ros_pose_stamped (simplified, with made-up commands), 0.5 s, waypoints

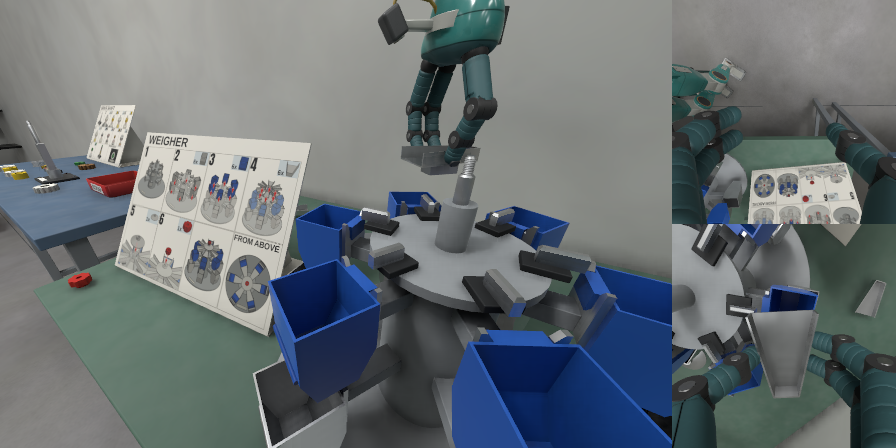R 445 -241 271, 0 -2 -100, 99 -12 1, 38, tips 0 -27 145, 12 29 146, -12 25 146. L 307 414 389, 0 0 -100, 80 60 0, 75, tips 0 47 145, 12 -45 147, -12 -45 147. Base. Head -18 26. Camera 195 -28 314, 86 -28 -44, -31 -95 0
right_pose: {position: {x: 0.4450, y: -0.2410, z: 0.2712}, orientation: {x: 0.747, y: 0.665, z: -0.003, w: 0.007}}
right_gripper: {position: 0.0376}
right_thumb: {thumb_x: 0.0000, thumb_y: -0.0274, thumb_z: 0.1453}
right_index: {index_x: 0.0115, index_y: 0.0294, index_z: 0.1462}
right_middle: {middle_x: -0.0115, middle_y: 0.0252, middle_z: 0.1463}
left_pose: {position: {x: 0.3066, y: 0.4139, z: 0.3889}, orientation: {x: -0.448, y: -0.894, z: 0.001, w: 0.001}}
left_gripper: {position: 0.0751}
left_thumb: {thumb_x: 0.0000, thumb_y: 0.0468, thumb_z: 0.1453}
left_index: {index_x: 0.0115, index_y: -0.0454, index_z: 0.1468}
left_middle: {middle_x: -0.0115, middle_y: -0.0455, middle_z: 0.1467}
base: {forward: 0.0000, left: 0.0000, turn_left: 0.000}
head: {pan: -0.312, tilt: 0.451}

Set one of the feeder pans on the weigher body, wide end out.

right_pose: {position: {x: 0.3879, y: -0.1148, z: 0.2950}, orientation: {x: 0.669, y: 0.743, z: 0.000, w: 0.007}}
right_gripper: {position: 0.0230}
right_thumb: {thumb_x: 0.0000, thumb_y: -0.0096, thumb_z: 0.1397}
right_index: {index_x: 0.0115, index_y: 0.0153, index_z: 0.1431}
right_middle: {middle_x: -0.0115, middle_y: 0.0123, middle_z: 0.1423}
left_pose: {position: {x: 0.3065, y: 0.4138, z: 0.3886}, orientation: {x: -0.448, y: -0.894, z: 0.002, w: 0.000}}
left_gripper: {position: 0.0756}
left_thumb: {thumb_x: 0.0000, thumb_y: 0.0470, thumb_z: 0.1453}
left_index: {index_x: 0.0115, index_y: -0.0457, index_z: 0.1468}
left_middle: {middle_x: -0.0115, middle_y: -0.0456, middle_z: 0.1466}
base: {forward: 0.0000, left: 0.0001, turn_left: 0.000}
